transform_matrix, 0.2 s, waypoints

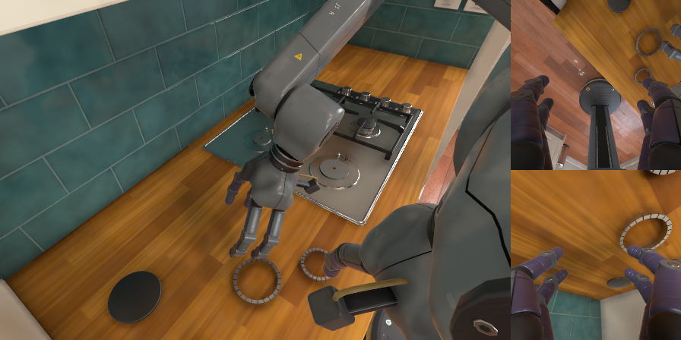R 710 -212 977, 43 -1 -90, 3 100 0, 106, tips 22 -63 176, 22 62 176, -22 62 176, -22 -62 176. L 601 73 1141, 0 0 -100, 0 -100 0, 151, tips 22 88 176, 22 -88 176, -22 -88 176, -22 88 176. Camera 735 133 1460, -11 -71 -69, -99 17 -2
right matrix: -0.904 0.033 0.426 0.710 0.030 0.999 -0.014 -0.212 -0.426 0.000 -0.905 0.977; gripper: 0.106; thumb: 0.022 -0.063 0.176; index: 0.022 0.062 0.176; middle: -0.022 0.062 0.176; ring: -0.022 -0.062 0.176
left matrix: 1.000 0.000 0.000 0.601 0.000 -1.000 0.000 0.073 0.000 0.000 -1.000 1.141; gripper: 0.151; thumb: 0.022 0.088 0.176; index: 0.022 -0.088 0.176; middle: -0.022 -0.088 0.176; ring: -0.022 0.088 0.176

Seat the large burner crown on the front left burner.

right matrix: -0.904 0.033 0.426 0.711 0.030 0.999 -0.014 -0.198 -0.426 0.000 -0.905 0.976; index: 0.022 0.063 0.176; middle: -0.022 0.063 0.176; ring: -0.022 -0.063 0.176
